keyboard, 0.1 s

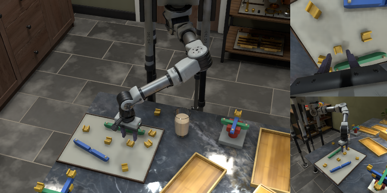R -125 1293 1142, 0 100 0, -91 0 42, 46. Base. Camera 1358, -3 68 74, 100 4 0

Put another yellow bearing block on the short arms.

-
